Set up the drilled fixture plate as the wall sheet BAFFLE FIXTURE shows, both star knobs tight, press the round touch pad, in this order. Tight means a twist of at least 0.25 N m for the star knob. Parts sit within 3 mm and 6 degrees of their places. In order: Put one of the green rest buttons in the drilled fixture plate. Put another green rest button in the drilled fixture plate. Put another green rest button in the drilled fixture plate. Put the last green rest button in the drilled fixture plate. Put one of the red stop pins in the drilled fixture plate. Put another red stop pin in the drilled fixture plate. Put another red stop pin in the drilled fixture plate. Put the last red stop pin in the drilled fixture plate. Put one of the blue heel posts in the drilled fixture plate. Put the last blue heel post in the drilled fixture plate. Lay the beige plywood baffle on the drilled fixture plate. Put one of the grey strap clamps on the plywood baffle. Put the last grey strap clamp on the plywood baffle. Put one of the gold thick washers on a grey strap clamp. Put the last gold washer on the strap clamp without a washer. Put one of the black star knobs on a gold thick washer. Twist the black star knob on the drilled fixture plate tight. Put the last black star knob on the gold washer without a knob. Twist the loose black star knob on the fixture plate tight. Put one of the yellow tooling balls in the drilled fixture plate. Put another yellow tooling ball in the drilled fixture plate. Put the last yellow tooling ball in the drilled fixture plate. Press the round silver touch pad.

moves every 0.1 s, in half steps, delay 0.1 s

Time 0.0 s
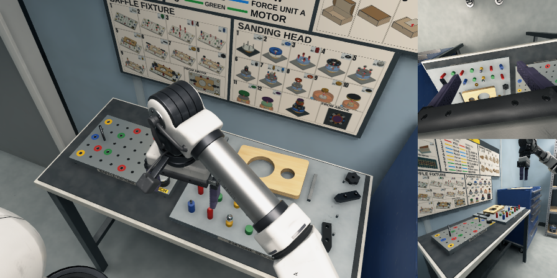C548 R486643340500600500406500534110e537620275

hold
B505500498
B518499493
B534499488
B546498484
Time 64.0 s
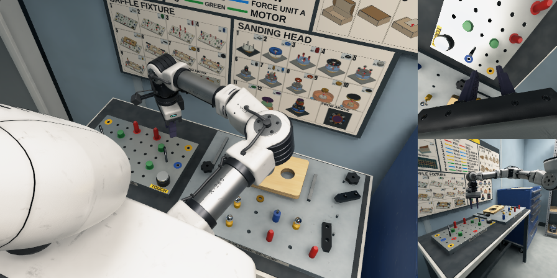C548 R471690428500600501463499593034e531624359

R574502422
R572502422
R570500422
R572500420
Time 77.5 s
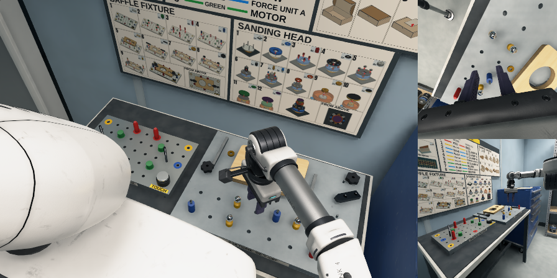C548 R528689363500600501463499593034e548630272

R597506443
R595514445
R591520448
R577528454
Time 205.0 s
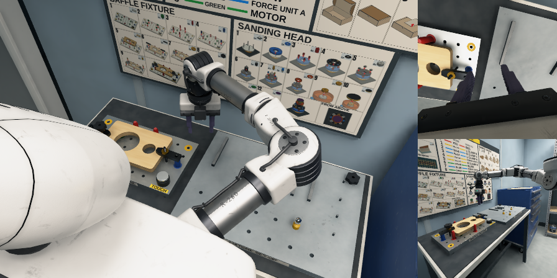C548 R496686425500600500600500505052e540622346

R593504479500464500500
R593500479500462498500
R593498479500462498500
R593500477500462500500
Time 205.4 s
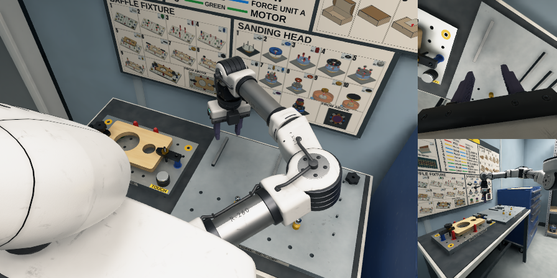C548 R515686420500600500595500532052e546625335

R595500479500462500500
R596500481500462498500
R596498483498462498500
R597498479498462500500
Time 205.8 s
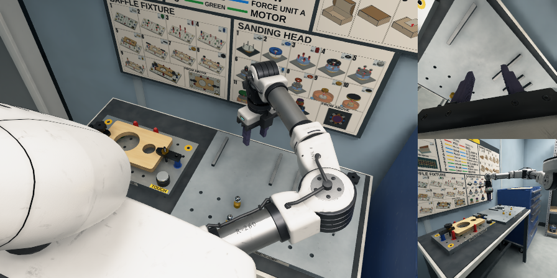C548 R535686416500600500583500556052e550628326

R597498477500462500500
R599500475500462500500
R599500477500462498500
R601502479500462498500
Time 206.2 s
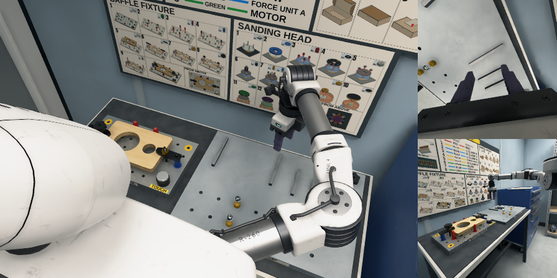C548 R556686411500600500564500577052e551630321

R604502481500462500500
R605502479500462500500
R605504477500462498500
R605512475500462498500
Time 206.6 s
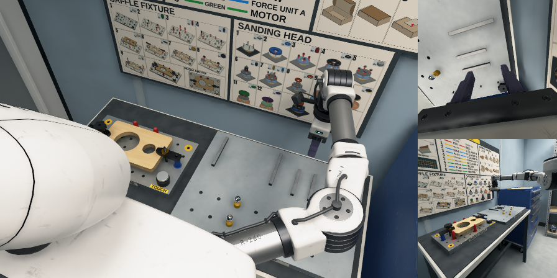C548 R577686407500600500541500591052e552633320

R603524477500464500500
R597538479500466500500
R584548482500470498500
R562560486500474498500
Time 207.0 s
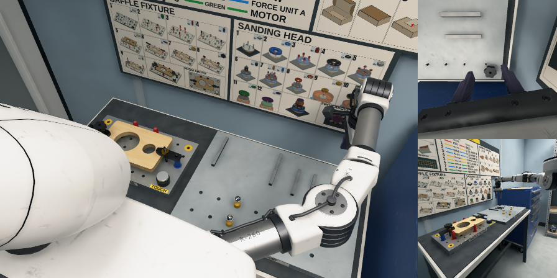C548 R599691402499600500516500599052e551637326

R540564491502478498500
R520560497502482498500
R508548500500488498500
R502532502
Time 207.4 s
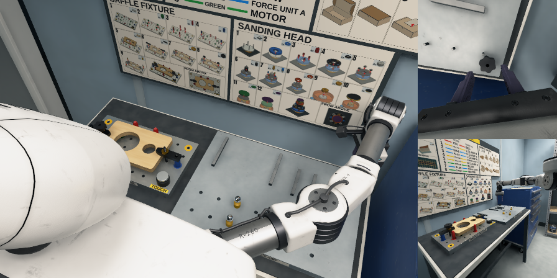C548 R608703399500600500499500600052e551644330

R500520502500498500500
R500510502
hold
hold
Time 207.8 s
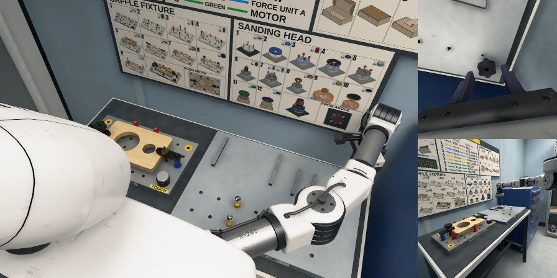C548 R609708400500600500496500600052e550647331

hold
R500506500500508498500
R500512498500514498500
R500522498500512500500
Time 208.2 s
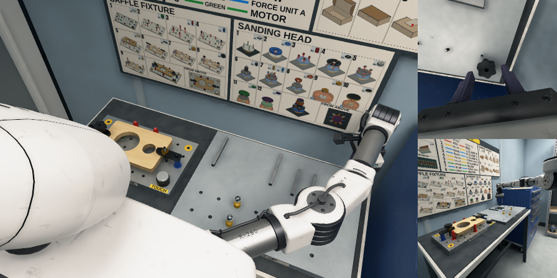C548 R609709400501600500500500600052e550647330

R500526500500508500500
R498524502
R498516500
R500508500
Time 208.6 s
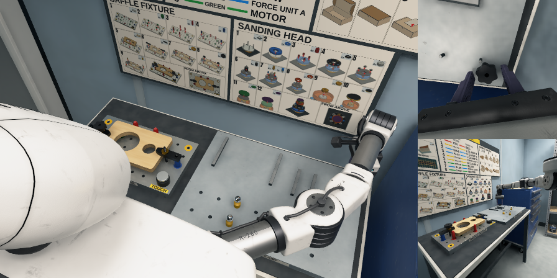C548 R608714400501600500505500600052e550649330

hold
hold
R500500500500500500473
hold
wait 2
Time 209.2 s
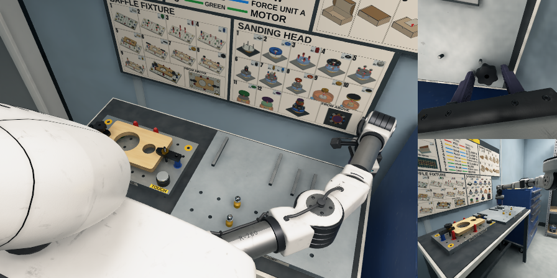C548 R608715400501600500505500600052e550650330

hold
hold
R500498500
R500484500
R500466500500498500500
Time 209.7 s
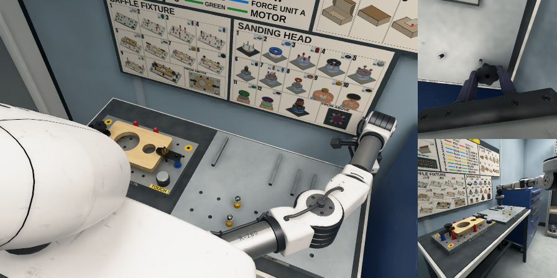C548 R608715400501600500505500600037e550650330

R494442500500492500500
R484428502500484500500
R464418507500476500500
R440420510500470502500
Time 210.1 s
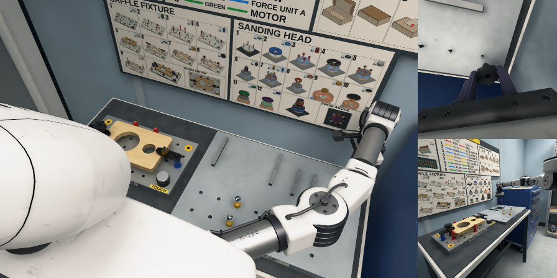C548 R608706400501600500501500600037e551644328

R418438510500468502500
R400458513500466502500
R390476515498464502500
R386486519498462502500
